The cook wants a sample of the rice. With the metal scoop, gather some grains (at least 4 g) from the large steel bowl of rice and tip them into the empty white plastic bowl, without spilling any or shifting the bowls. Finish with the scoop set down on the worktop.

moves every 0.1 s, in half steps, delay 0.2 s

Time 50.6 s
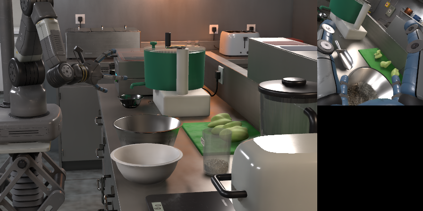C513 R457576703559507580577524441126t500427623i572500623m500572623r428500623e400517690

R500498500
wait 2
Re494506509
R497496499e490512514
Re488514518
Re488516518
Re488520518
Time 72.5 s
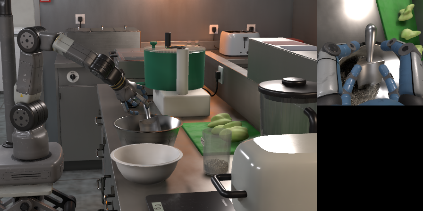C513 R484611719554569548568497427049t500469623i531500623m500532623r468500623e391550712

R513516513
R508510509
hold
hold
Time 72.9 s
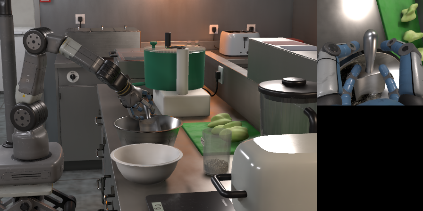C513 R489616723554569548568497427049t500469623i531500623m500532623r468500623e396551711

R499498498
hold
hold
hold
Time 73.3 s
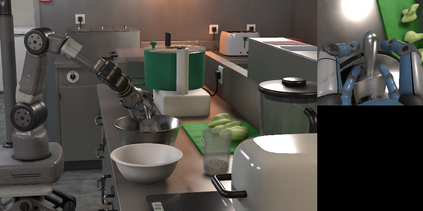C513 R489617724555569548568497427049t500469623i531500623m500532623r468500623e397551711

hold
hold
hold
hold
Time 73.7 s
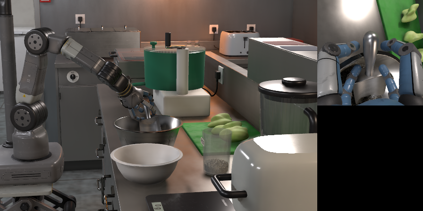C513 R489617724555569548568497427049t500469623i531500623m500532623r468500623e397551711

hold
Rt500505500i496500500m500495500r504500500
hold
Rt500505500i495500500m500495500r504500500
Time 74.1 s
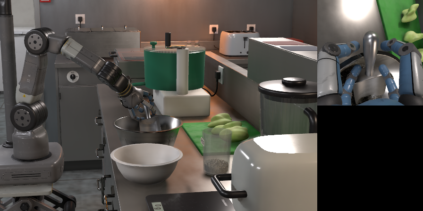C513 R489617724555569548568497427049t500469623i531500623m500532623r468500623e397551711

Rt500505500i495500500m500495500r504500500
Rt500505500i495500500m500495500r504500500
Rt500505500i495500500m500495500r504500500
Rt500501500i495500500m500495500r504500500
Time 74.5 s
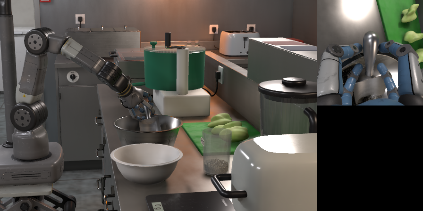C513 R489617724555569548568497427038t500475623i527500623m500526623r473500623e397551711

Rt500499500i501500500m500495500r504500500
Rm500495500r504500500
Rm500495500r504500500
Rm500495500r505500500
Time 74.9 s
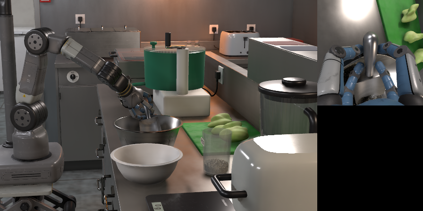C513 R489617724555569548568497427031t500477624i524500624m500521623r477500623e397551711

Rt500503499i496500499m500496499r503500499
Rt500510496i487500495m500488494r511500495
Rt500515493i479500490m500480488r519500489
Rt500516492i478500489m500478486r522500488
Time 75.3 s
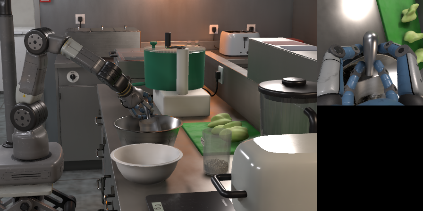C513 R489617724555569548568497427028t500476623i525500623m500518624r480500623e397551711

Rt500515493i480500491
Ri482500491m500480488r520500489
hold
Ri482500492
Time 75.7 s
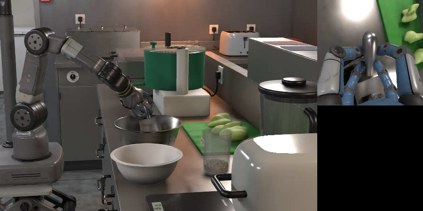C513 R489617724555569548568497427023t500479622i521500621m500515622r482500622e397551711

hold
hold
hold
R499490498
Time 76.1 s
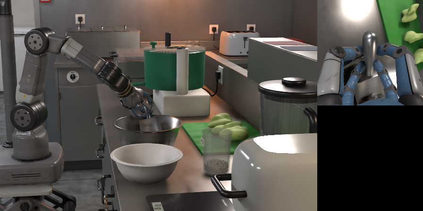C513 R489617724555569548568497427023t500479622i521500622m500515622r482500622e397551711

R499482498
R499474498503500501500i482500491m499481489r519500490
R497468499504498502500m499481489
R496462501503496505500m499481489
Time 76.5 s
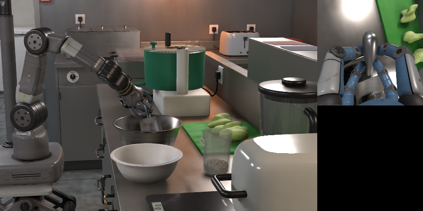C513 R489616724555569548568497427023t500479622i521500622m500515622r482500622e396551711

R495458503506494508500m498481489
R493454504511490512500m498481489
R492454506514488517500m498481489
R490452507513486520500m498481489
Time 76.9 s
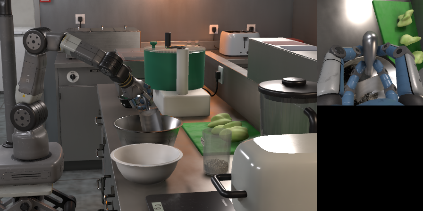C513 R489608724550569552570503428023t500479622i521500622m500515622r482500622e396551711

R491454508513484520500m498481489
R492458506514486517500t500515493m498481489
R493462504513488516500m498481489
R493468504511490512500m498481489
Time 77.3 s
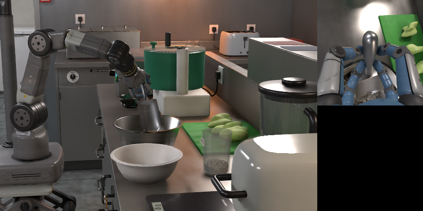C513 R486598726534570563575520437023t500479622i521500622m500515622r482500622e401553709

R493476504507492510500m497481489
R496486501504496507500m497481489
R497496499m497481489
Rm497481489
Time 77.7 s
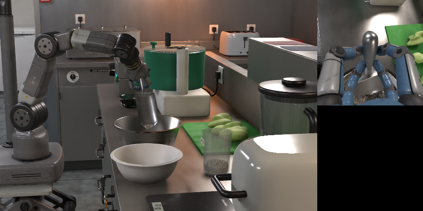C513 R485591728522568570577532445023t500479622i521500622m500515622r482500622e407555707

Rm497481489
Rm497481489
Rm497481489
Rm497481489
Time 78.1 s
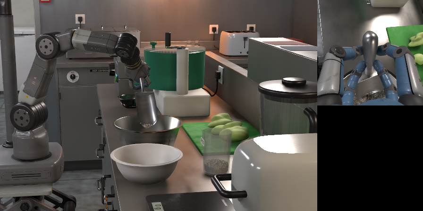C513 R485591728521567571577534446023t500479622i521500622m500515622r482500622e408555707

R497510499503504498500m497481489
R496524498505510497500m496481489
R495536496507512496500t499515492m496481489
R496544493508512494500m496481489
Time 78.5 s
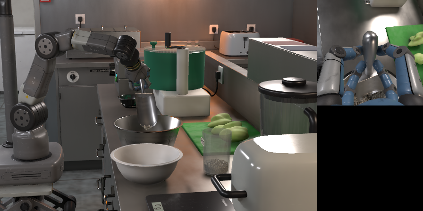C513 R485593728523566572576534445023t500479622i521500622m500515622r482500622e407555707

R498542489505510497500m496481489
R499536488m496481489
R499530491491500497500m496481490r519501490
R498528494479500494500m496481490r519501490
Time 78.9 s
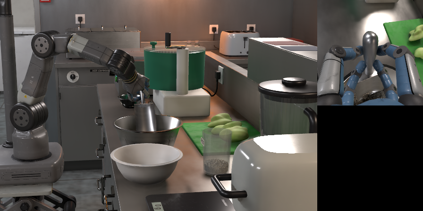C513 R485602726530562573572535440022t500479622i521500622m500515622r482500622e404554707

R498526494472500494500i482501492m496481490r519501490
R499526491471500496500t499515493i482501492m496481489r519501490
R500530486469500497500t499515493i482501492m496481489r519501490
R501530480471500496500t499515493m496481489r519501490
